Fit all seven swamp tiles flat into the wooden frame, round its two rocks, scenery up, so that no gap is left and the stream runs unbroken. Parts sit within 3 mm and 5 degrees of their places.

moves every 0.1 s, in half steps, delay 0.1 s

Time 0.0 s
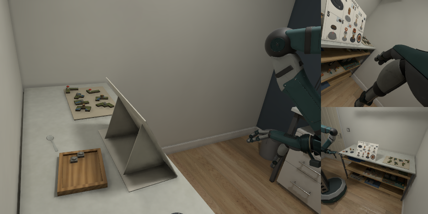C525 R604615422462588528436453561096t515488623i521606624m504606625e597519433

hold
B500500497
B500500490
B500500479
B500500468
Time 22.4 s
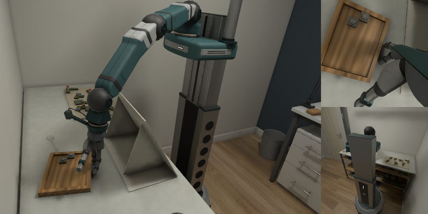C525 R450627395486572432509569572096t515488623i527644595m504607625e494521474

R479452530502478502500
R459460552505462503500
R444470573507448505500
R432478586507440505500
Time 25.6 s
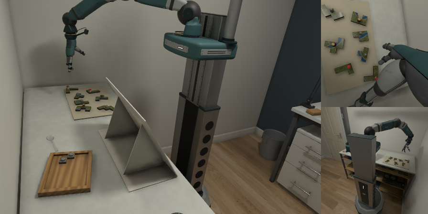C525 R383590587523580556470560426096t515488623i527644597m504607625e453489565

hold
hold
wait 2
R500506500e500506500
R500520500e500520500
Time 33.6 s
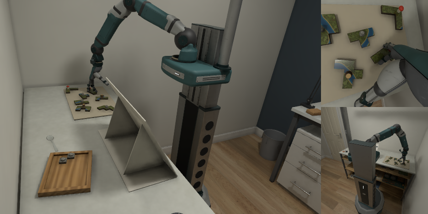C525 R415629585553580472429560537096t515488623i527644596m505606625e462501574

R471500473500566500500i500497503m499500500
R467500477500566500500i500497503
R466502482500566500500i499497502
R465502488500566500500i499499500m500500501
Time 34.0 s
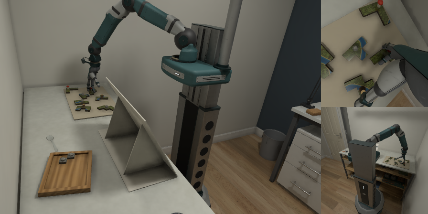C525 R408629579535580451454560565096t515488623i527642599m503606625e461502571

R464502492500568500500i498502498m501500501
R462502495500568500500i498504496
R461502499500568500500i498503498m502501500
R458500504500568500500i499502498m501501499
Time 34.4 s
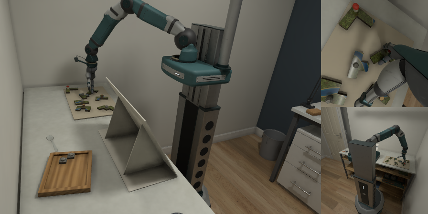C525 R401629578512580441484560578096t515488623i526643597m504606626e459504570

R457498508500568500500i501500500m500500499
R460500513500566500500i501499501
R468502516500560500500i502501498
R478500514500548500500i502505493
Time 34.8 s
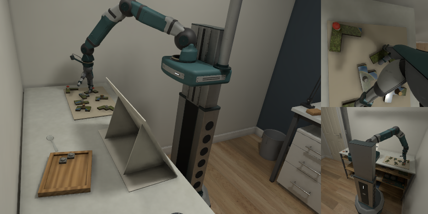C525 R390630579480580443526560575096t515488623i526643598m504606625e457508569

R485500509500532500500
R492500503500516500500i501506492
Ri500502497
Ri499500500
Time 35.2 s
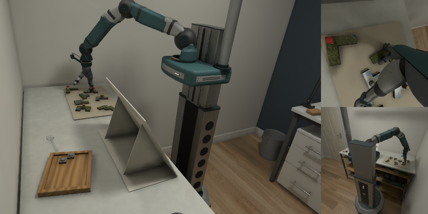C525 R387630581470580448541560569096t515488623i528647593m504606625e457510569

Ri499497504
Ri499497504
R500502502500502500500
R500502502500504500500
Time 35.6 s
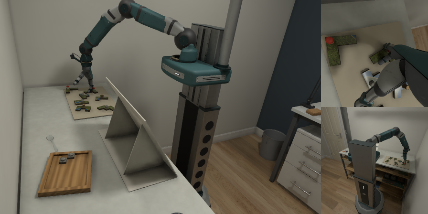C525 R387630581470580448541560569096t515488623i527645596m504606625e457510569

R500502500500500500500i500499501
R504502499500492500500i500500499
R511502494500478500500i500500499
R517498493500466502500i500499500
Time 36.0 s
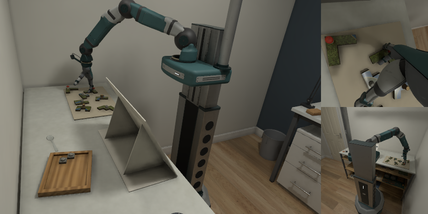C525 R388630581470580448540560569096t515488623i527643597m504606625e457510570

R519492492500460502500i500500501
R517484495500464500500
R504470497500472500500
R487462498500482500500i500499500
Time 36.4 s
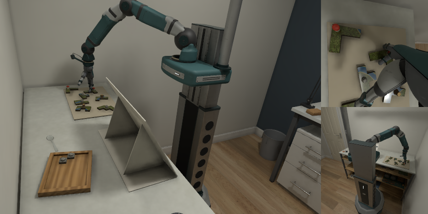C525 R392628580485580442520560577096t515488623i527644597m504606625e458507570

R460466503500484500500i500500499
R432476506500482498500i500502498
R412488510500480498500i501504495
R406494511500480500500
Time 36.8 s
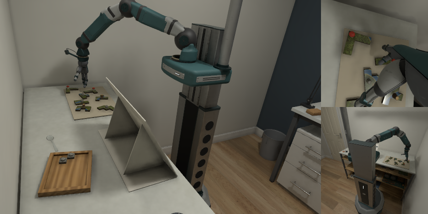C525 R382622580493580440510560579096t515488623i526643598m504606625e457509569

R426498509500484502500i500502497
R452500507500490502500i500500499
R476500504
R490500502i500502497
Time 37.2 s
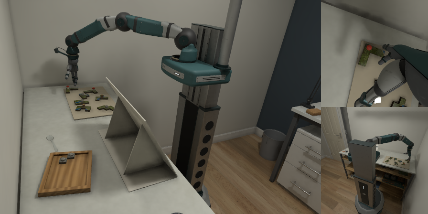C525 R370621582499580440502560580096t515488623i527644597m504606625e453527570

hold
hold
R498506500500498500500
R494514501
R492528501
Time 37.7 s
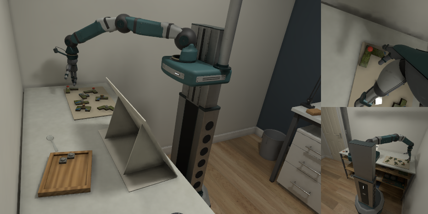C525 R369622582499580440501560580096t515488623i526643598m504606625e452529570

R494538503
R498538502500496500500
R504528501500488500500
R511516502500472502500
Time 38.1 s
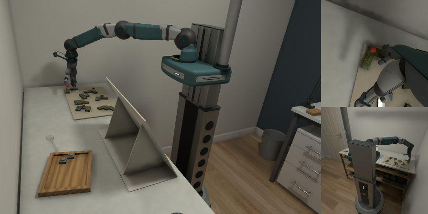C525 R368628583500580440500560580096t515488623i526643598m504606625e452538570

R519508505500456502500
R526502507500444500500
R530500507500438500500
R526500507500434500500
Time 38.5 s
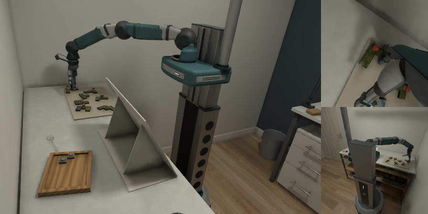C525 R372631584516580442478560577096t515488623i526643598m504606625e452537571

R522500510500434500500i501504494m499501500
R519500513500434498500i501503495
R517500515500434498500i502505492
R515500516500434500500i501505492m500502500
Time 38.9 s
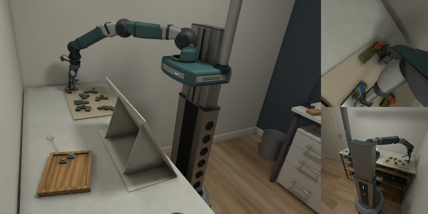C525 R377630586541580456446560559096t515488623i527644596m504606625e452535572

R513500516500434500500i501504495
R509500517500434500500i500504494m501502500
R505500517500434500500i500500499m501500500
R504500520500434500500i499496505m501499500
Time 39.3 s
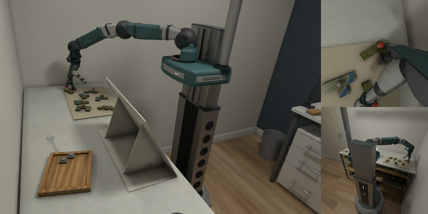C525 R380630590556580479425560528096t515488623i527648591m504607625e453538573

R504500522500434500500i500495507m500499500
R504500522500434502500i499494507m499499500
R502500520502434502500i500493508
R501500518502436502500i499492508
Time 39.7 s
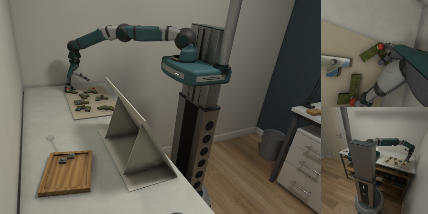C525 R381630596559580507420559491096t515488623i527644596m504606626e453541573

R499502516502442502500i500495505m499502499
R499500514502456502500i500499501m500504499
R500500510502470502500i500504495m501506498
Ri500508491m502507499
